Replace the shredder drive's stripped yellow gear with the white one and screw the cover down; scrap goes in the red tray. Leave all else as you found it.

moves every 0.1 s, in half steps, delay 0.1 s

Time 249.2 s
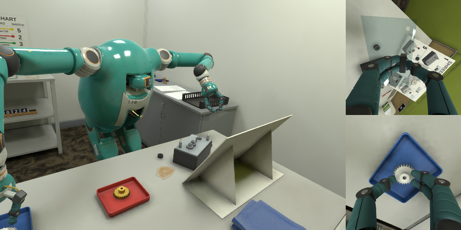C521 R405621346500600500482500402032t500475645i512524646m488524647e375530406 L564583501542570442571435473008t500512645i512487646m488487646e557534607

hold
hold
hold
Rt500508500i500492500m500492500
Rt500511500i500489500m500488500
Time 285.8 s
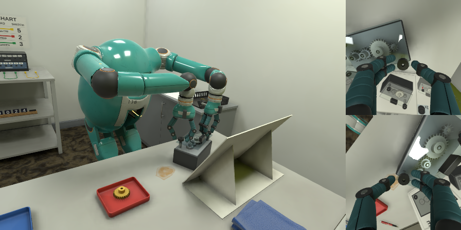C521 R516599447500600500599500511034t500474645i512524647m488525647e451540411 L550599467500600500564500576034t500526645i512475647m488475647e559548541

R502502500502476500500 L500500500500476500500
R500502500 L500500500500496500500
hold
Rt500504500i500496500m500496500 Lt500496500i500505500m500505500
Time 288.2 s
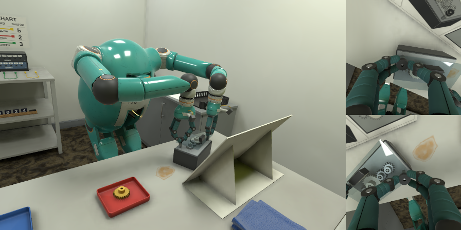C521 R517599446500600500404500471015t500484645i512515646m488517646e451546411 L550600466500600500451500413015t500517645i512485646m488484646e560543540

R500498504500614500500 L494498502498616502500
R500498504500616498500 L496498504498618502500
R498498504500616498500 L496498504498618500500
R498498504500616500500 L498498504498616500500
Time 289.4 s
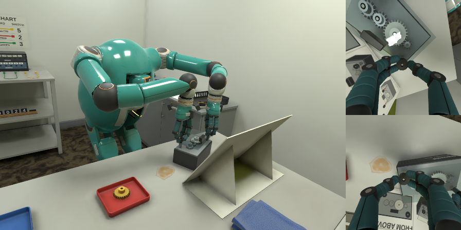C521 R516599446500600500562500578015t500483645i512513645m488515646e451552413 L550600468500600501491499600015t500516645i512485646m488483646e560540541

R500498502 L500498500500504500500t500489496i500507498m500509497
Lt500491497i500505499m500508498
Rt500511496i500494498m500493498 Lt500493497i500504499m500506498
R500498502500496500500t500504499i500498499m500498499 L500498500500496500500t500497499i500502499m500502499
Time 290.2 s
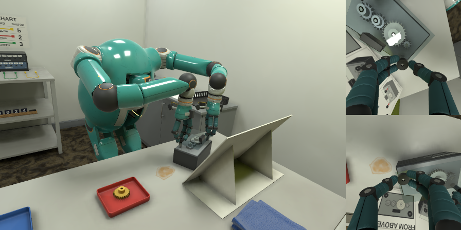C521 R516599447501600500560500580020t500480646i512515646m488517646e450553413 L550599467500600500488500599020t500519646i512483646m488481647e561540541

R502500500500404502500t500494500i500508501m500507500 L498500500502404500500t500506500i500492500m500494500
R502500498500388500500i500507501 L498500500502390500500i500494500
R502500498502386500500i500506501 L500500500502386500500
R502498500500384502500t500499500 L500500500502384500500
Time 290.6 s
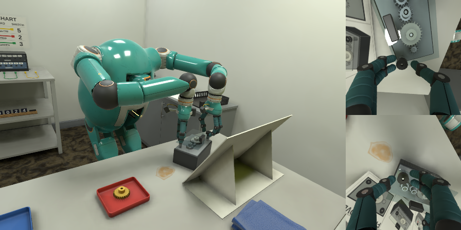C521 R517599446501600500494500600032t500474646i512522646m488524646e451550412 L550599467500600500427500568032t500525646i512476646m488476647e560541541

R502500502500384502500 L500500498502384500500i500499500
R502498502502384500500 L500500498502384498500
R502498500502384500500i500501500 L500500498502384498500
R500500500500384500500 L500500498500386500500
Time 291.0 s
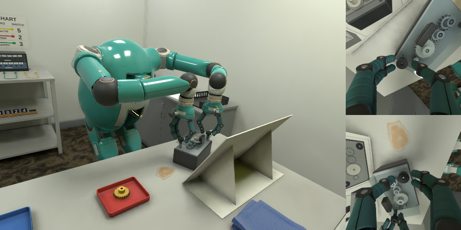C521 R517599447500600501420500560034t500473646i512524647m488525646e451547412 L550599467500600500401500488033t500526646i512475646m488475647e560542541

R500500502500386500500 L500500498500386500500
R500500502500386500500 L502500500502384500500
R500500502500384502500 L502500500502384500500
R500500502500384502500 L502500498502384500500
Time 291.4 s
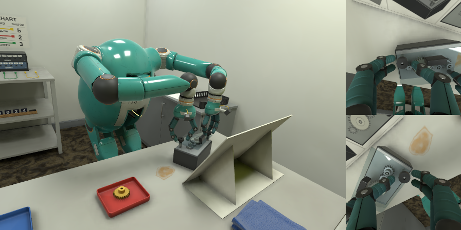C521 R517599447500600500402500478035t500473646i512525647m488525646e451545412 L550599467500600500445500417033t500526646i512475646m488475647e560543541

R500500502502384500500 L500500498502384500500
R498500500502384500500 L500500500502386500500
R498498500500384500500 L502500502502386500500
R498498500500386500500 L502500502502386500500
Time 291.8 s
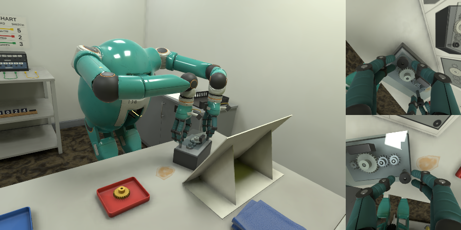C521 R517599447500600501454500411035t500473646i512525647m488525646e451544411 L550599467500600500527500404033t500526646i512475646m488475647e560544541

R498500500500384502500 L502500502502384498500
R498500500500384502500 L500500500502386498500
R498500500502384500500 L500500500502384500500
R498500500502386500500 L500500502502384500500
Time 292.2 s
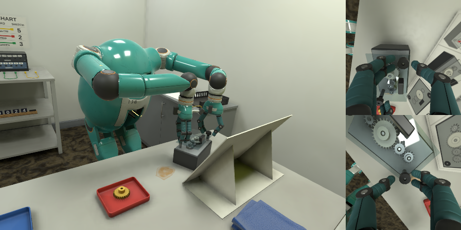C521 R516599447500600500539500408035t500473646i512525647m488525646e451542411 L550599467501600500591499459033t500526646i512475646m488475647e560546541

R500502498500386502500 L500500502502386500500
R500500498500384502500 L500500502502384500500
R500500498500384500500 L500500502502384500500
R500500498500384500500 L500500502502384500500
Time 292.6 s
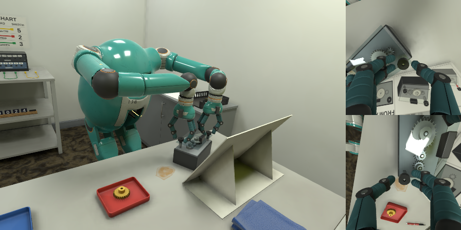C521 R516599447500600500598500480035t500473646i512525647m488525646e451540411 L550599467500600500585500552033t500526646i512475646m488475647e559548541

R500500498500392502500 L498502502502392500500
R500500498500434502500 L498502500500434500500
R500500498500476500500 L500500500500478500500
hold
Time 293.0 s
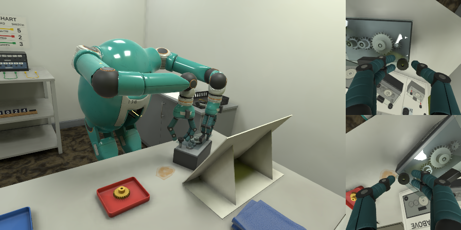C521 R516599447500600499595500531035t500473646i512525647m488525646e451540411 L550599468500600500548500587033t500526646i512475646m488475647e559550541

hold
R500500502500506500500t500505500i500496500m500496500 L500500500500504500500t500496500i500504500m500504500
R500500502502510500500t500513500i500488500m500488500 L500500498500508500500t500488500i500512500m500512500
R500500502502512500500i500488500 L500500498500510498500t500488500m500512500
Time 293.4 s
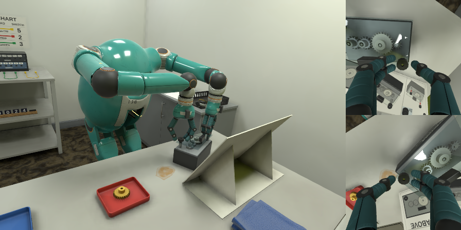C521 R516599447500600499596500529030t500476646i512523647m488523646e451540411 L550599468500600500550500587030t500524646i512477646m488477647e559550541

R500500500500520500500t500503499i500497499m500498499 L500500500498520500500t500497499i500502499m500502499
R500500502500556500500t500506497i500497498m500496498 L500500498498556500500t500494497i500502498m500503498
R502502502500594498500t500512494i500494497m500491496 L502500498498594500500t500488494i500506497m500507496
R502500502500612498500t500514494i500492497m500488496 L502498498498614500500t500486494i500509497m500510496
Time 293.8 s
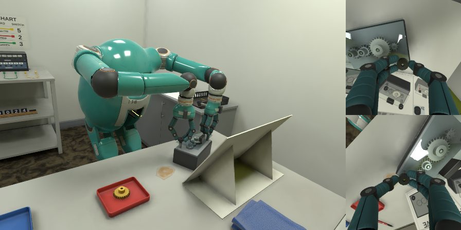C521 R516599447500600500600500498018t500482645i512515646m488519646e451540411 L550600467500600500574500567018t500518645i512483646m488483646e559549541

R500500502500614498500t500511496i500494498m500489497 L500498498498616500500m500509497
R500500502500616500500t500512495i500494498m500488496 L500498496498616500500t500487495i500508497m500510497
R500500502500616500500 L498498496498616500500
R500500502500618500500t500513495i500492497m500486495 L498498496498616500500
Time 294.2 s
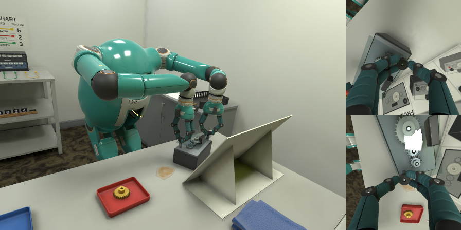C521 R517599447500600500564500423015t500484645i512514645m488519646e451542411 L551600467500600500599500488015t500517645i512485645m488484646e560547541

R500500504500618498500t500512495 L498498496498618500500t500487495
R500500504500614498500 L496498498498616500500
R500500504500614500500 L496498498498616500500
R500500504500616500500 L496498498498616500500
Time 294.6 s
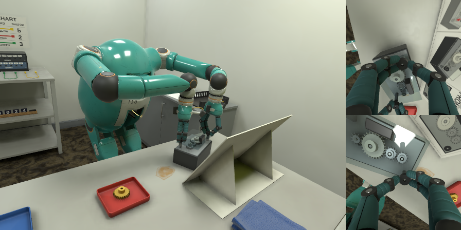C521 R517599447501600500482500402015t500485644i512514645m488519646e451543411 L551600467500600500554500416015t500517645i512485645m488484646e560545541

R498500504500616500500 L494498498498616502500
R498500504500616500500 L494498500498616502500
R498500506500614500500 L494498500498616500500
R498500506500614498500 L494498500498616500500
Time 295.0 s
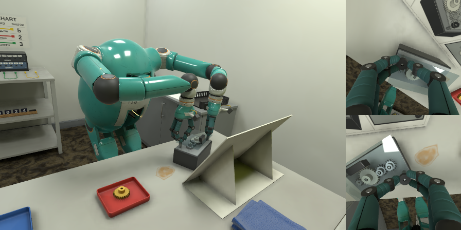C521 R517599446500600499408499460015t500484644i512514645m488518646e452546412 L550600466500600500461500408015t500516645i512484645m488484646e560543540

R498500506500616498500 L496496502498616500500
R498500506500614498500 L496496502498616500500i500509497
R500500508500616500500 L496498502498618500500
R500500508500614500500 L498498502498616502500
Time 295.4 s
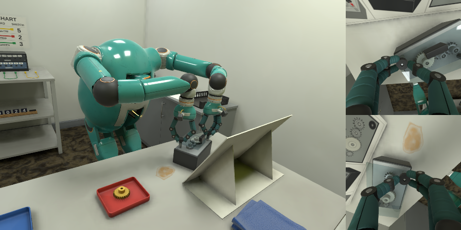C521 R517599446500600499406500534015t500484645i512514645m488518646e451547412 L550600467500600501408500461015t500516645i512484645m488484646e560542540

R500500508500616498500 L498498502498616502500
R500500508500616498500e500506500 L498498502498616500500
R502500508500616498500 L500498502498616500500
R502500506500614498500 L500496502498616502500
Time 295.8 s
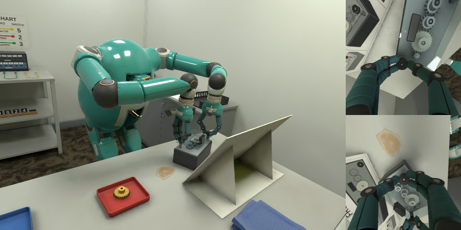C521 R516599446499600500466500594015t500483645i512513645m488517646e451549412 L550600467501600500411500545015t500516645i512484645m488483646e560541541

R502500506500614498500m500489496 L500496502498616502500
R502500506500614498500 L500498500498614500500
R502500506500608498500 L500498500498608500500
R502500504500568498500 L500496500500568500500
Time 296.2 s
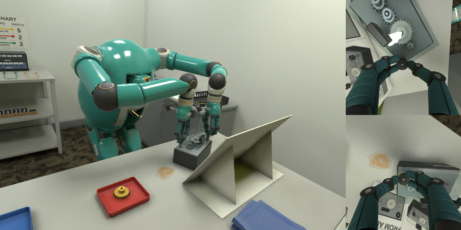C521 R516599446499600500548500588015t500482645i512512645m488516646e451552413 L550600468501600500475500597015t500516645i512485645m488484646e561541541

R502500504500524498500 L500496498500524500500
L500498498500504500500
hold
R500500500500500500500
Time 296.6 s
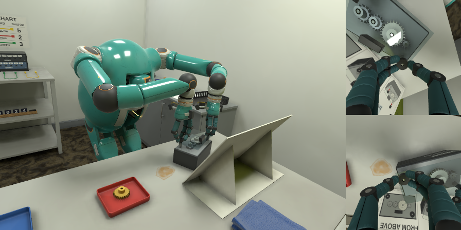C521 R516599446500600500566500575015t500483645i512512645m488516646e451553413 L550600468501600500496500600015t500516645i512485645m488484646e561540541

hold
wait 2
R502500502500494500500t500512496i500494498m500491497 L498496498500496500500t500489496i500507498m500509497
R502500502500490500500t500505498i500498499m500496499 L498496498500492500500t500495498i500503499m500504499
R502500502502486500500t500499500i500501500m500501500 L500498498500488500500t500501500i500499500m500499500
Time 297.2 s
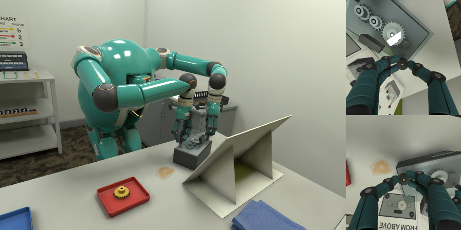C521 R516599446500600500563500578016t500482645i512512645m488516646e451553413 L550600467501600500493500600016t500517645i512485645m488484646e561540541

R502500502502476500500t500498500i500502500m500502500 L498498500500476500500t500502500i500498500m500498500
R502500500500442500500t500498500i500503500m500503500 L498498500500440500500t500502500i500497500m500497500
R504500500500404500500t500497500i500504500m500504500 L498498500502404500500t500503500i500496500m500496500
R504500500500388500500t500495500i500508501m500506501 L500500500502390500500t500506500i500492501m500494500
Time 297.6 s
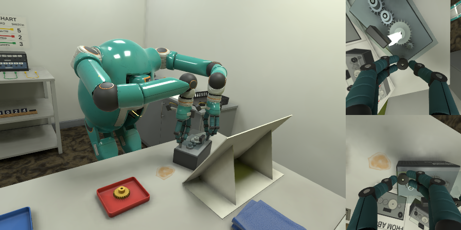C521 R516599447500600500535500594022t500478646i512515645m488519646e451552413 L550599467501600500461500592021t500520646i512482646m488481647e561540541

R502498500500386500500t500495499i500508501 L500500500502386500500i500494501
R502498500500386502500t500497500i500507501m500504500 L500500500502384500500m500496500
R500500500500384502500t500499500m500502500 L500500498502384500500i500498500m500498500
R502500502502384502500 L500500498500386500500t500501500
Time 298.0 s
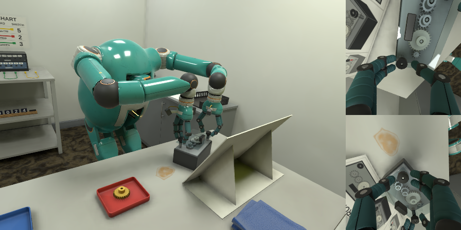C521 R517599447500600500452500588033t500473645i512523646m488524646e451549412 L549599467500600501405500531032t500525646i512476646m488475647e560541540

R502498502502384500500 L500500498500384498500i500499500
R500500502500384500500 L502500500502384500500
R500500500500384500500 L500500500502386500500
R500500502500384502500 L500500498502384500500
